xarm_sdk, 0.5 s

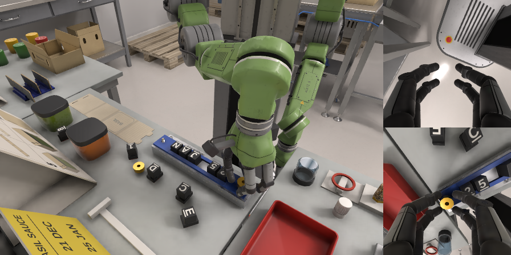R 466 122 901, 0 0 -100, -70 -72 0, 20, tips 18 -18 147, 18 18 146, -18 18 147, -18 -18 147. L 127 195 577, 0 0 -100, -93 -36 0, 30, tips 18 23 147, 18 -23 146, -18 -23 146, -18 23 146. Base. Camera 802 169 1317, -70 -34 -64, -41 91 -3
right.set_servo_cartesian([465.8, 122.2, 901.2, -180.0, -0.2, -44.4])
right.set_gripper_position(135)
right.move_thumb(18.2, -17.8, 146.6)
right.move_index(18.4, 18.2, 146.4)
right.move_middle(-18.4, 17.8, 146.7)
right.move_ring(-18.4, -18.1, 146.7)
left.set_servo_cartesian([126.8, 194.7, 577.0, 180.0, -0.1, -68.6])
left.set_gripper_position(205)
left.move_thumb(18.5, 23.1, 146.5)
left.move_index(18.4, -23.2, 146.4)
left.move_middle(-18.4, -23.2, 146.4)
left.move_ring(-18.4, 23.3, 146.5)
base.move(0.0, 0.0, 0.0)

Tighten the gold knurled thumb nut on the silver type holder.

right.set_servo_cartesian([465.6, 122.2, 900.6, -180.2, -0.1, -26.9])
right.set_gripper_position(133)
right.move_index(18.4, 18.0, 146.3)
right.move_middle(-18.4, 17.7, 146.8)
right.move_ring(-18.4, -18.8, 146.8)
left.set_gripper_position(206)
left.move_thumb(18.4, 23.4, 146.9)
left.move_index(18.4, -23.1, 147.1)
left.move_middle(-18.4, -23.1, 147.1)
left.move_ring(-18.4, 23.1, 147.1)
